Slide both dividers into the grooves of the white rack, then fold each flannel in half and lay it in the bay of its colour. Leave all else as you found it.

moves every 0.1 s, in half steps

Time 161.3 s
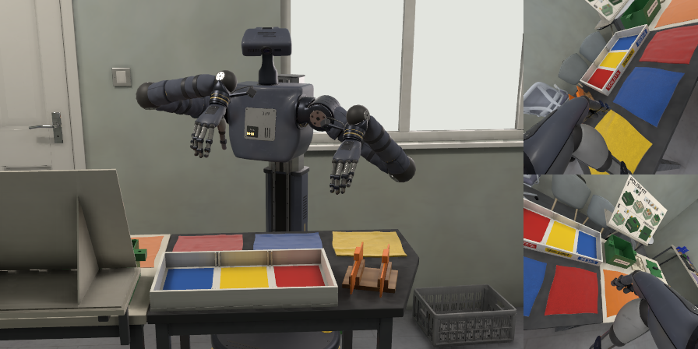C514 R462599713500600500456500410096t515488623i521606624m504606625r487607622l472604602e403565776 L558626706500600500544500590096t515512623i521394624m504394625r487393622l472396602e617628766

hold
hold
R504502502502500496500
R508508506503500490500
R515512509505500484500e492510502
R521514513507500478500e490510505
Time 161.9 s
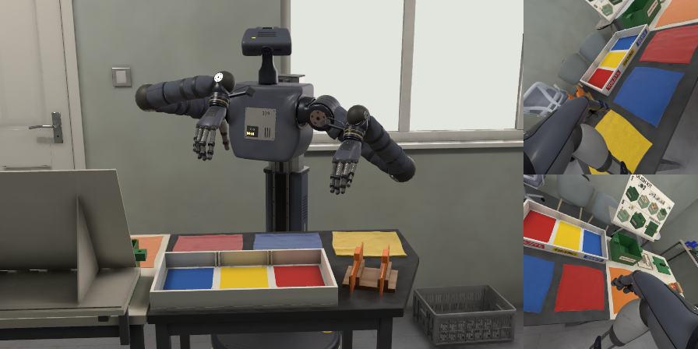C514 R465601715509600503456507410096t515488623i521606624m504606625r487607622l472604602e403567776 L558626706500600500544500590096t515512623i521394624m504394625r487393622l472396602e617628766

R527516516510500471500e486516507
R535516522514502463500e484522507
R542514526516504457500e482526509
R546510529517504451500e479530511
R550504535521506445500e477534513
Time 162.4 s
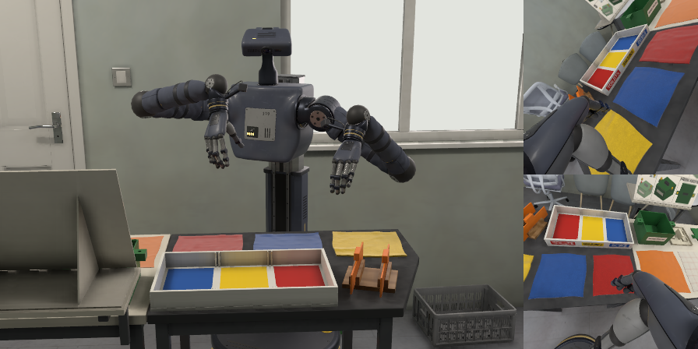C514 R477604722546587515462535414096t515488623i521606624m504606625r487607622l472604602e398573778 L558626706500600500544500590096t515512623i521394624m504394625r487393622l472396602e617628766

R552494539527510440500e477534515
R552482541532512434500e477540517
R550466541536516430500e473542522
R544452539540518426500e471544526
R534440536546522423500e472546530
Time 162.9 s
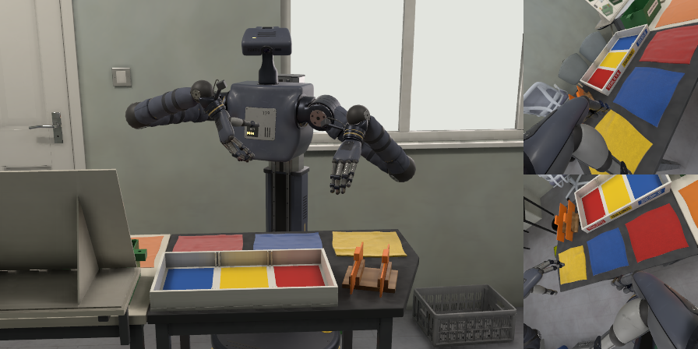C514 R492594733590535525488577437096t515488623i521606624m504606625r487607622l472604602e392583783 L558626706500600500544500590096t515512623i521394624m504394625r487393622l472396602e617628766

R522426531551524421500e472550532 Le500502498
R507414520557526419500e472552536
R488408507563526416500e474554540
R468404496569526414500e475552544
R447408485575526413500e477550547
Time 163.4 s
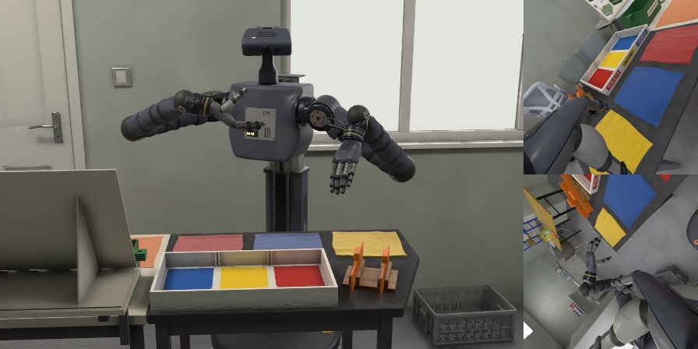C514 R490567735589454497545588485096t515488623i521606624m504606625r487607622l472604602e385596793 L558626706500600500544500590096t515512623i521394624m504394625r487393622l472396602e617628766

R426416474579524413500e479550549
R410426461583524411500e481546551
R395448450587522411500e483548551
R385470445591520411500e487544551
R377498445593518408500e487542553
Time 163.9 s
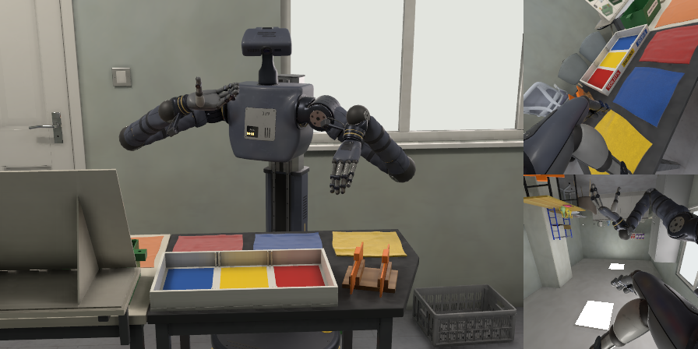C514 R461551720528434431596522518096t515488623i521606624m504606625r487607622l472604602e380607806 L558626706500600500544500590096t515512623i521394624m504394625r487393622l472396602e617628766

R371524449593518408500e489538557
R369548460589520409500
R366560478583522413500e494538564
R366568500575526419500e494534570
R371568522568528428500e498532572
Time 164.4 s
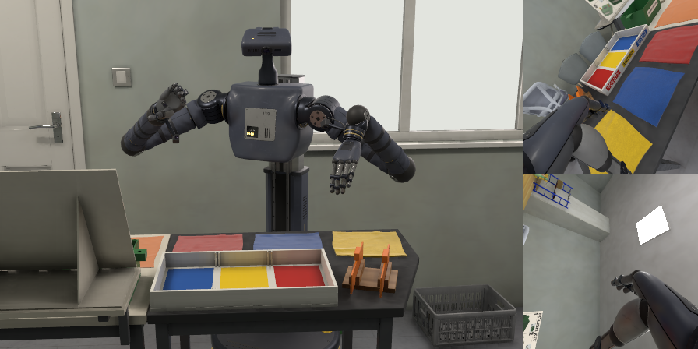C514 R424568713481501402580442483096t515488623i521606624m504606625r487607622l472604602e377616823 L558626706500600500544500590096t515512623i521394624m504394625r487393622l472396602e617629766

R384570543562528434500e500528574
R403576558559526440500e500522572
R424578569557524447500e502514570
R444576575557522453500e502506566
R463572582556518459500e504500560
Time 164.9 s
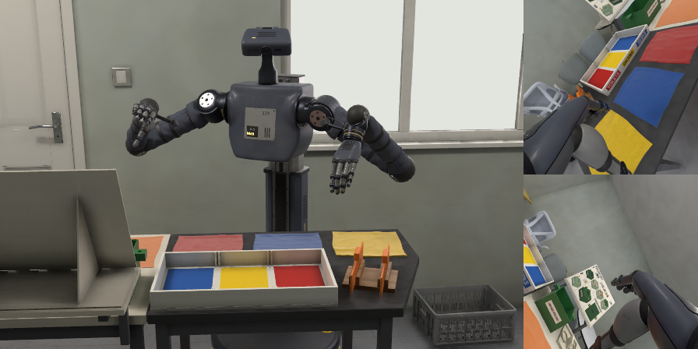C514 R402591731478562425537434435096t515488623i521606624m504606625r487607622l472604602e377620843 L558626706500600500544500590096t515512623i521394624m504394625r487393622l472396602e617628766

R477568587552516463500e501496558
R489562591550514469500e501492554
R497556590551512475500e501488546
R505548590547510479500e500484542
R509542586543508481500e500482538
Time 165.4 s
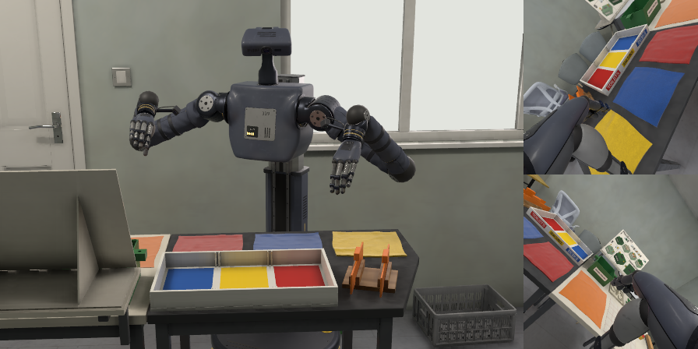C514 R401607756492592461514462408096t515488623i521606624m504606625r487607622l472604602e378618857 L558626706500600500544500590096t515512623i521394624m504394625r487393622l472396602e617628766

R511534582541506486500e500482532
R512528575537506490500e500480526
R512522567534504492500e499480524
R509518560528504494500
R509512550524504497500
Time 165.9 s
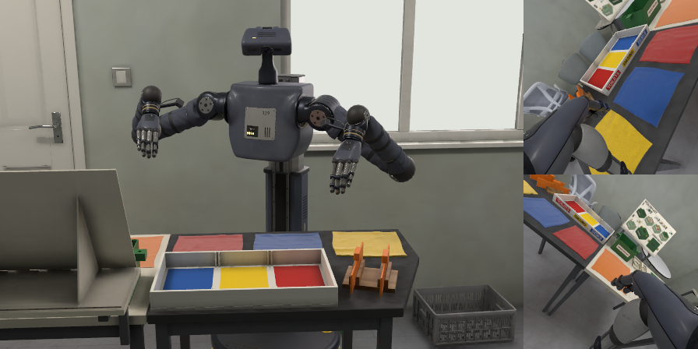C514 R405614776499600490507490401096t515488623i521606624m504606625r487607622l472604602e378614865 L558626706500600500544500590096t515512623i521394624m504394625r487393622l472396602e617628766

R508510540520502497500
R506506530514500497500
R503504520510500499500
R501502510
hold
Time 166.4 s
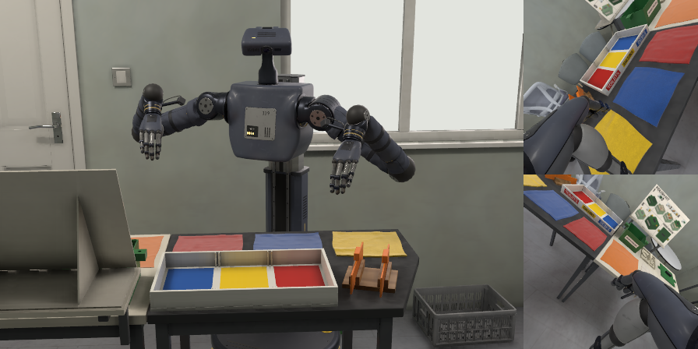C514 R406616782500600500507500400096t515488623i521606624m504606625r487607622l472604602e378612867 L558626706500600500544500590096t515512623i521394624m504394625r487393622l472396602e617628766

hold
hold
B506500506
B516500518
B529501532
R500504490 L500504492 B541502545
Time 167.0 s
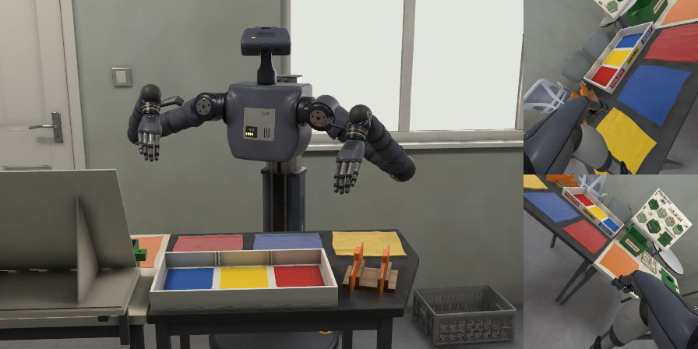C514 R406615772500600499512499401096t515488623i521606624m504606625r487607622l472604602e374613854 L561625704500600499540501592096t515512623i521394624m504394625r487393622l472396602e617628766

B550502554
R500502492 B557503561
L502500500 B562504567
B564504570
B563504568
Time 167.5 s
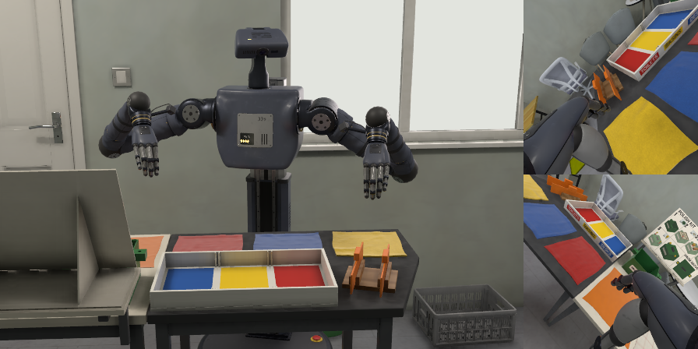C514 R412616719500600500534500406096t515488623i521606624m504606625r487607622l472604602e362612793 L579625690500600500517500598096t515512623i521394624m504394625r487393622l472396602e619629764

B560504565
L501500502 B555503558
B546502548
B535502538
B524501526
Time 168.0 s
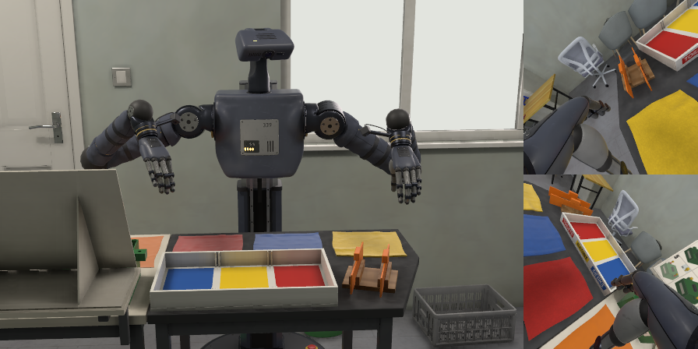C514 R428616675500600500553500415096t515488623i521606624m504606625r487607622l472604602e363612738 L597626681500600500497500600096t515512623i521394624m504394625r487393622l472396602e621629762

R498496508 L497498505 B512501510
L496498503
R497498507
hold
hold
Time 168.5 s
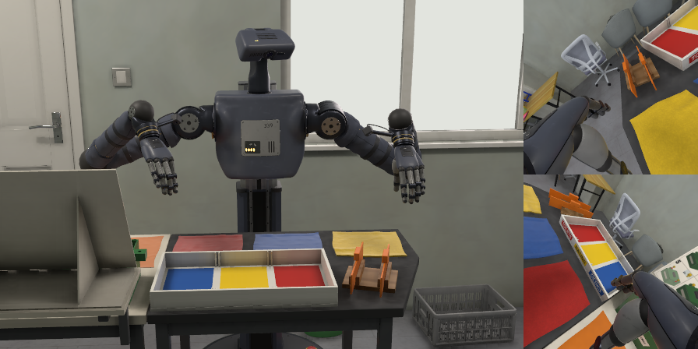C514 R429616673500600500554500416096t515488623i521606624m504606625r487607622l472604602e364612733 L598626681500600500495500600096t515512623i521394624m504394625r487393622l472396602e621628761

hold
hold
hold
hold
hold
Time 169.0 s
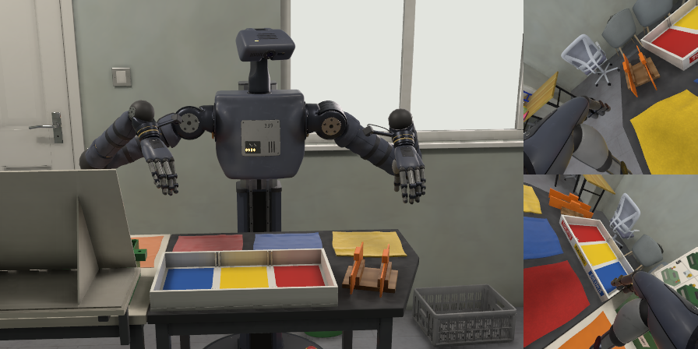C514 R429616673500600500554500416096t515488623i521606624m504606625r487607622l472604602e364612733 L599626681500600500495500600096t515512623i521394624m504394625r487393622l472396602e621628761

B500500500 E499500
E486504
E460511
E432519
E417523
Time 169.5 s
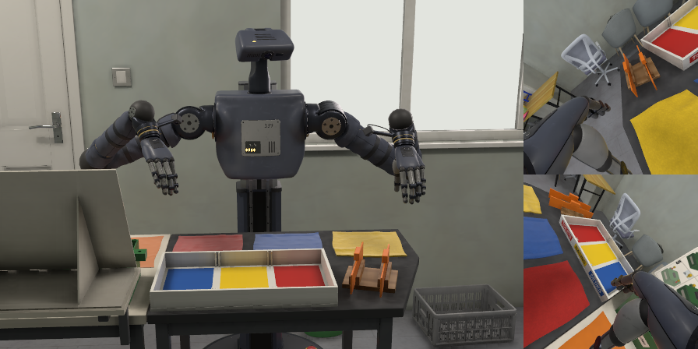C514 R429616672500600500554500416096t515488623i521606624m504606625r487607622l472604602e364612733 L599626681500600500495500600096t515512623i521394624m504394625r487393622l472396602e621628761

E425521
E451513
hold
hold
hold
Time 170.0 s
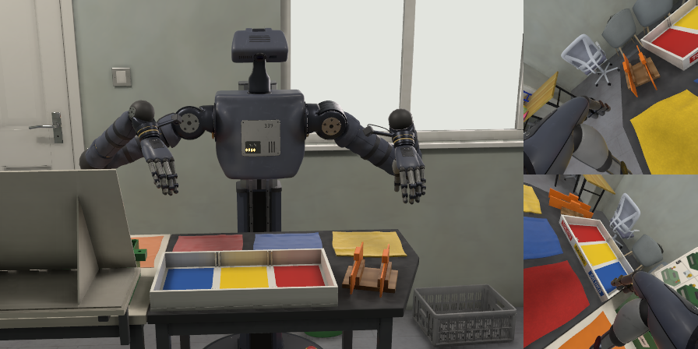C514 R429616672500600500554500416096t515488623i521606624m504606625r487607622l472604602e364612733 L599626680500600500495500600096t515512623i521394624m504394625r487393622l472396602e621628761

hold
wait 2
L498500498500502500500
L498500496500504500500t500499500i500501500r500501500l500501500
L496500492500508500500m500501500
L495500488500512500500t501500500i500502501m500501500r500502500l500501501
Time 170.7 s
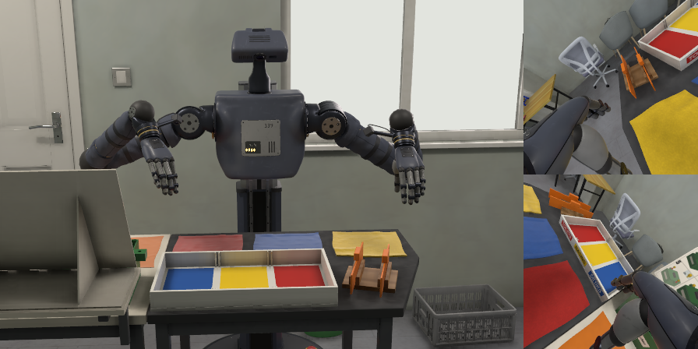C514 R429616672500600500554500416096t515488623i521606624m504606625r487607622l472604602e364612733 L598626679500600500499500600096t515511623i521396624m504394625r487394622l472397602e622628761

L491500484500516500500t500499500m500502500r500502500
L489500479500520500500t500497501i500503501m500504500r500503500l500502501
L489500475500524500500l500502501
L487500473500528500500t500496501i500504500m500504500r500504500
L484500469500530500500t500494501i500502500m500500501l500502501
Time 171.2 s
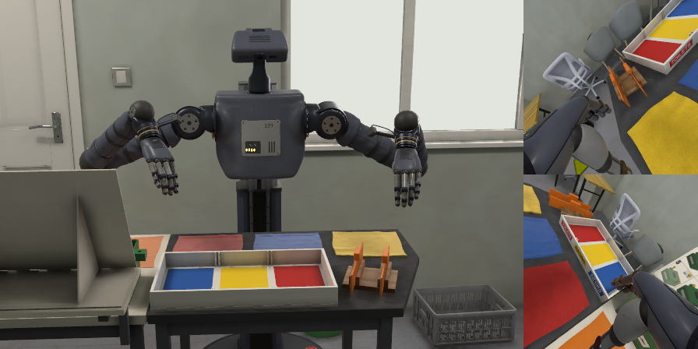C514 R429616672500600500554500416096t515488623i521606624m504606625r487607622l472604602e364612733 L595626673500600501521499598093t515507624i521400625m504399625r488399622l472399604e625623757

L482498467498532502500t500488502i500504501m500501500r500504500l500503502
L480500467498534502500t500497501i500501501m500501500r500503500l500502501
L480500467500534500500t500491502i500506501m500504500r500504500l500504502
L480500465500532500500t500502499i500501499l501501500
L480500465498532502500i500501499m500505500r500504500l500502501
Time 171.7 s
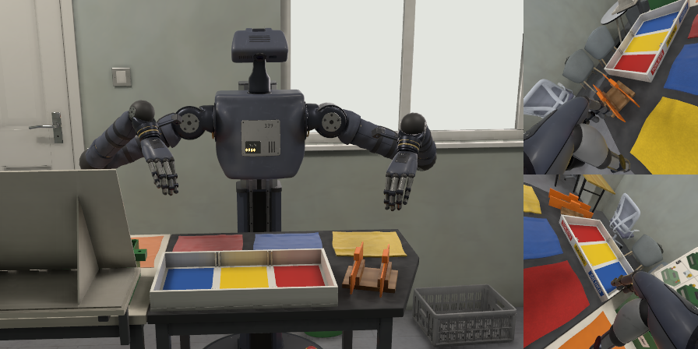C514 R429616672500600500554500416096t515488623i521606624m504606625r487607622l472604602e364612733 L590626664500600501550499586080t516499626i521405626m504402626r488404622l473405607e629614749

L480500465498532502500i500501499r500503500
L480500465498532500500t499500499i500504500m500504500r500505500l499502501
L480500465500532500500t500497500i500504500m500505500l500502501
L478500465500534502500t500497500i500504500r500505500l500504501
L478500465500534502500t500496500i500504500m500505500r500503500
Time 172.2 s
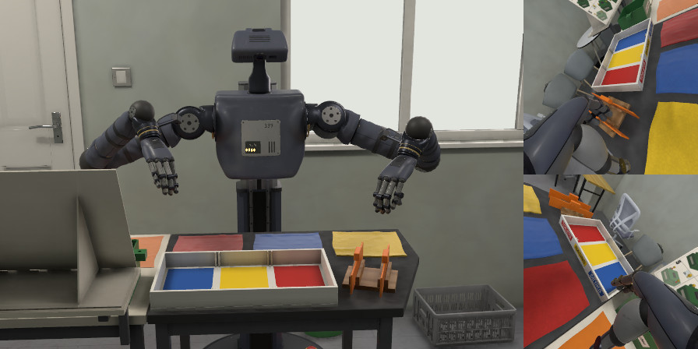C514 R429616672500600500554500416096t515488623i521606624m504606625r487607622l472604602e364612733 L584626654500600500575500567075t515499625i521409626m504409626r488410622l472409608e629612736

L478502465500532500500i500504500m500505500r500504500l500503501
L476502465498532500500t500497500i500504500m500505500l500502501
L476502465498534500500t500497500i500504500m500505500r500504500l500504501
L476502465500534500500t500497500i500504500
L474504465500532500500t500497500i500504500m500504500r500504500l500503500
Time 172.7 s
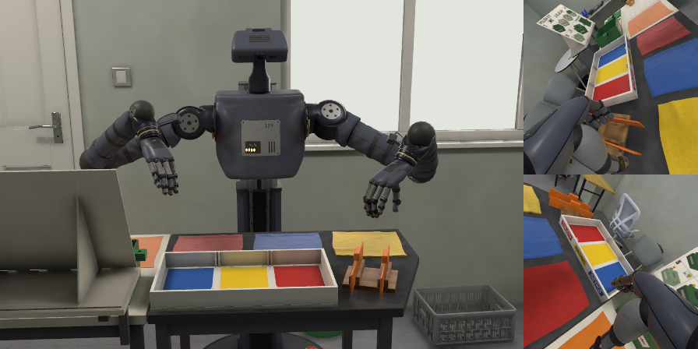C514 R429616672500600500554500416096t515488623i521606624m504606625r487607622l472604602e364612733 L577627645500600500591500540063t515494625i521415626m504415626r488415622l472414610e621616718

L474506465500532500500t500497500r500502500
L472508467500532500500t500497500i500503500m500503500r500503500l500502500
L472512467498534500500t500496500
L472514467498534500500i500503500m500503500r500503500l500503500
L472514467500532500500t500496500
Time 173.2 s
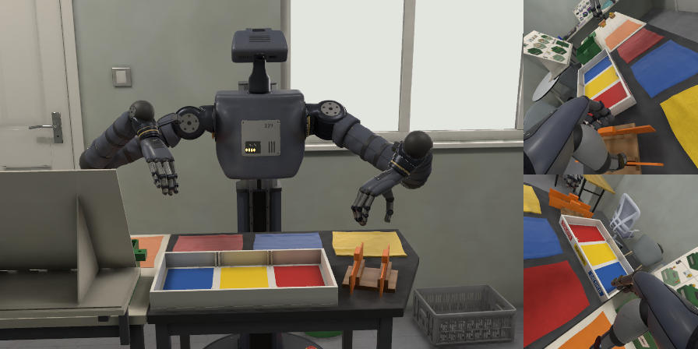C514 R429616672500600500554500416096t515488623i521606624m504606625r487607622l472604602e364612733 L570630635500600500599500510055t515489625i521419626m504420626r488419622l472417610e611617703

L474516467500530500500t500496500i500503500m500503500r500503500l500503500e468486454
L476516469500528500500t500496500e472482461
L477514473500524500500t500494499i500504499m500503499r500502500e474482465
L479514477498522500500t500498500i500501500m500501500e474486469
L481514479498520500500t500496500i500503500m500502500r500501500l500501500e473490473
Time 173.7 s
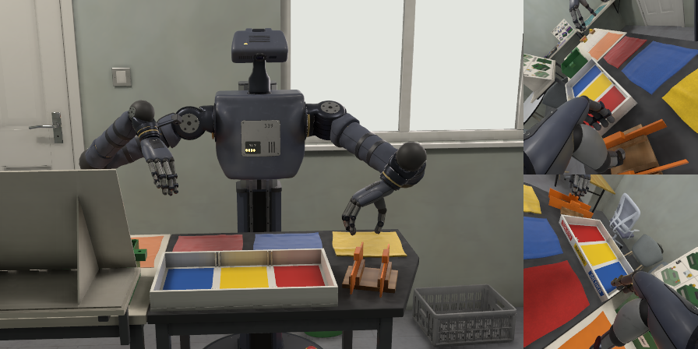C514 R429616672500600500554500416096t515488623i521606624m504606625r487607622l472604602e364612733 L564634628500600500599500486046t515484624i521423625m504423625r488422622l472419610e603613693

L483514481500516500500t500492499i500505500m500503500e477488477
L485512485500514500500t500499500i501500500m500501500r500501500l500501500e481488481
L489508487498512500500i500499500e485490483
L491506490500510500500
L494504494500506500500t500502500
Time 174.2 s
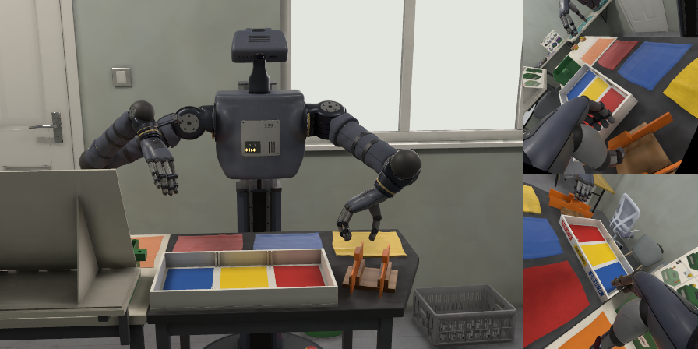C514 R429616672500600500554500416096t515488623i521606624m504606625r487607622l472604602e364612733 L560636624500600500597501475043t515482624i521424625m504424625r488423622l472420610e597610687

L496502496
hold
L500500500
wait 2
L500508500t500499500r500501500l500502500
L500518500r500503500l500503500
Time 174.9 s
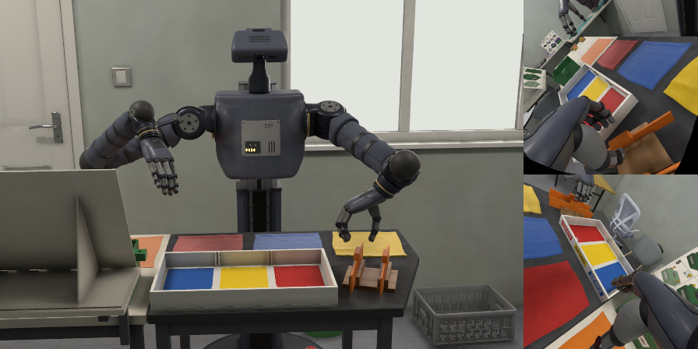C514 R429616672500600500554500416096t515488623i521606624m504606625r487607622l472604602e364612733 L560637624500600500597500474043t515483624i521424625m504424625r488423622l472421610e597610687

L498524502t500495500i500502500m500502500
L498526502t500497500i500503500m500503500r500503500
L498528500t500493499i500504500l500502500
L498530500t500499500i500502500m500502500r500502500
L498524502t500496500i500502500
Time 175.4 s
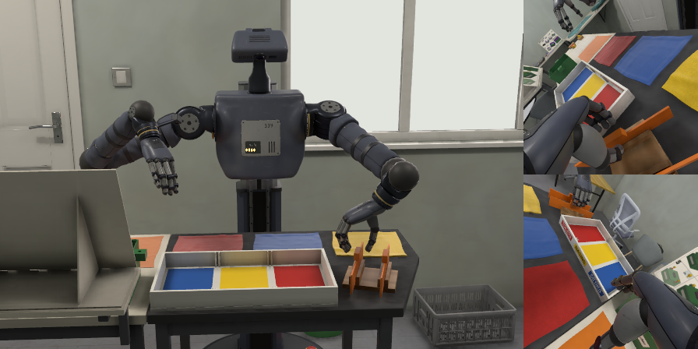C514 R429616672500600500554500416096t515488623i521606624m504606625r487607622l472604602e364612733 L559645624500600500597500474034t515477624i521428625m504427625r488426622l472424610e596613688

L500514500t500502500i501500500
L500506500t500502500
hold
hold
Lt500497500i499504500m500504500r500504500l500503500
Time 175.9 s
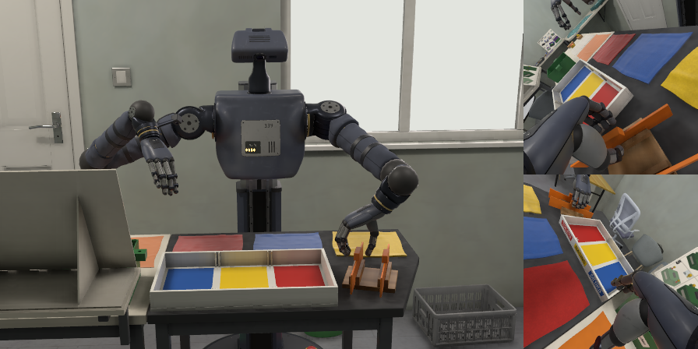C514 R429616672500600500554500416096t515488623i521606624m504606625r487607622l472604602e364612733 L559647624500600500597500474036t515479624i522428625m504428625r488427622l472425610e596614688

Lt500496500i499505500m500505500r500505500l500504500
Lm500505500r500505500l500504500
Lt500496500i500504500m500504500r500504500l500505500
Lt500497500
hold
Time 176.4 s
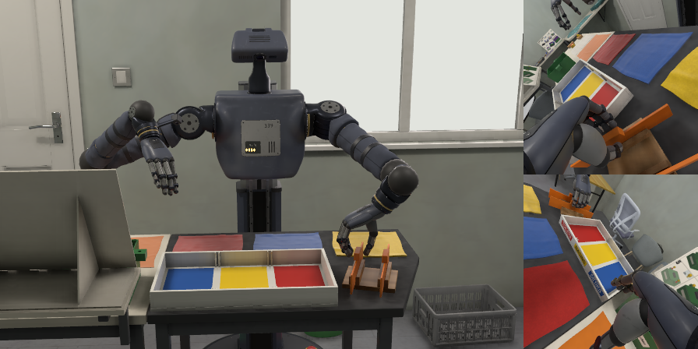C514 R429616672500600500554500416096t515488623i521606624m504606625r487607622l472604602e364612733 L559647624500600500597500474024t515473624i521434625m504434625r488434622l472432610e596614688

Lt501489498i500506499m500503499
Lt500498500i500501500m500501500
Lt500492498i500505499m500503499r500506500l501506500
Lt499500501i500503500m500504500r500505500
Lr500505500l500506500
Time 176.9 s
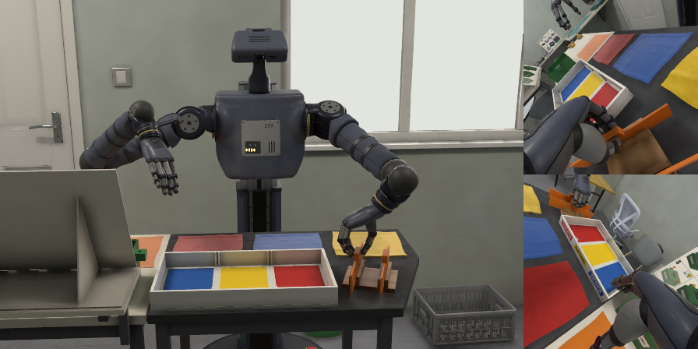C514 R429616672500600500554500416096t515488623i521606624m504606625r487607622l472604602e364612733 L559647624500600500597500474013t515467623i521439625m504438625r488439622l473437610e596614688

Lt500505502i500498501m500504501r500505500l500506500
Lm500504500r500505500l500506500
Lt500503500m500505500r500505500l500506500
Lm500505500r500505500l500506500
Lm500505500r500505500
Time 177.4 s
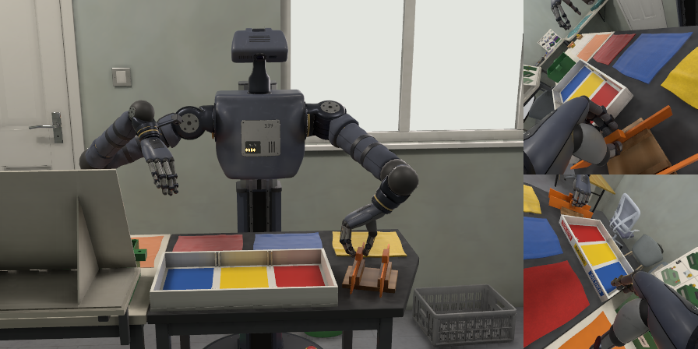C514 R429616672500600500554500416096t515488623i521606624m504606625r487607622l472604602e364612733 L559647624500600500597500474016t515472625i521437626m504444625r488445622l472446610e596614688

Lm500505500r500500499
Lt501488498i500505499m500501499r500502499l500498499
L498494502t502475492i500512496m500503497
L494488502t504465485i499517493m500507495r500503499
L496478502i499514494m500511494r501507497
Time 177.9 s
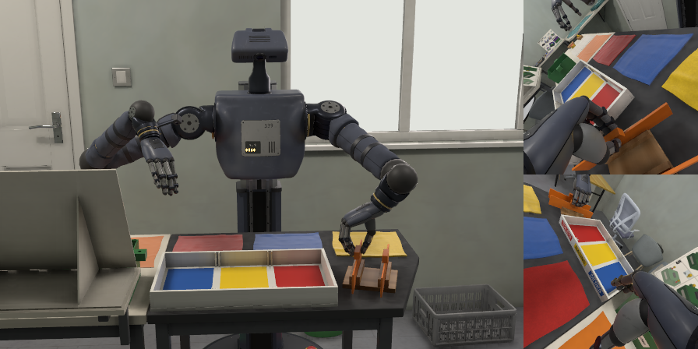C514 R429616672500600500554500416096t515488623i521606624m504606625r487607622l472604602e364612733 L558645624500600500597500474008t515466623i521443624m504443626r487444622l472445609e596614688

L498470500t503470487m501513494r501509496l500501500
L498464500i500514495
L498464500
L498466502i499515494r501505498
L496466502e506476494
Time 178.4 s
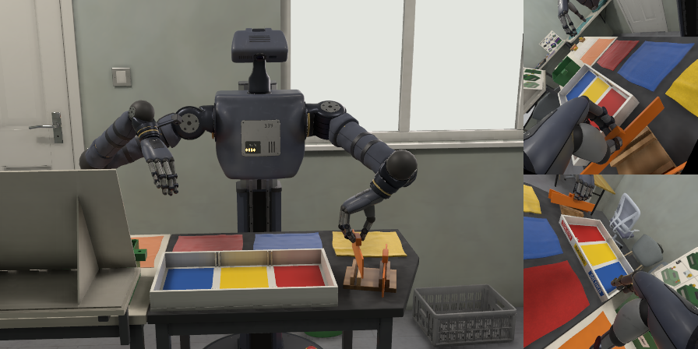C514 R429616672500600500554500416096t515488623i521606624m504606625r487607622l472604602e364612733 L558636624500600500597500474007t518466624i521442625m505445625r488449621l472446609e596611687

L496466502e508472494
L498470502t498471487i500517493r500502499e506476494
L498480500e502486496
L498488500
L498494500
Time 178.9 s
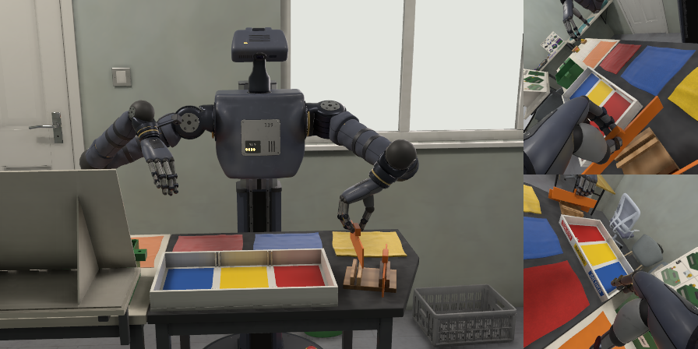C514 R429616672500600500554500416096t515488623i521606624m504606625r487607622l472604602e364612733 L557630624500600500597500474007t518466624i521442625m505445625r488449621l472446609e598606686

hold
Lt497471487
hold
hold
L494500500
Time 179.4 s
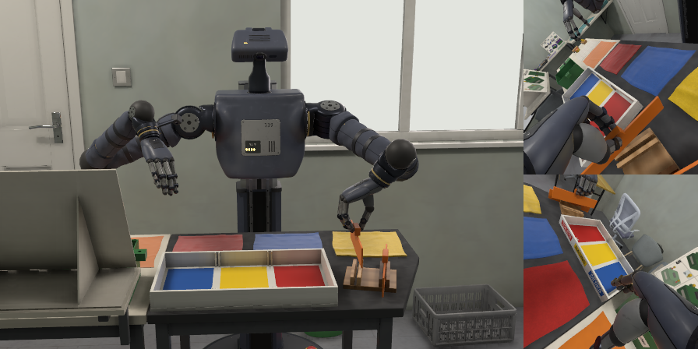C514 R429616672500600500554500416096t515488623i521606624m504606625r487607622l472604602e364612733 L557630624500600500597500474007t518466624i521442625m505445625r487448621l472446609e598606686

L486500499t496471487r501503499
L472500499
L460498498
L446498497
L434498495
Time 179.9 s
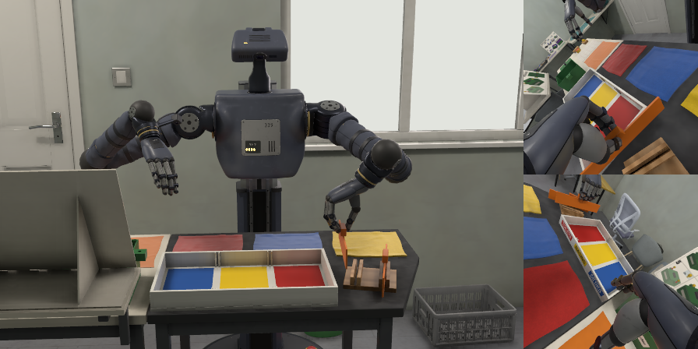C514 R429616672500600500554500416096t515488623i521606624m504606625r487607622l472604602e364612733 L547630623500600500597500474007t517466624i521442625m505445626r488448621l472446609e594607684

L426500492500498500500
L420502490t495472487m500512493
L418502492
L416500492498498500500
L418500492
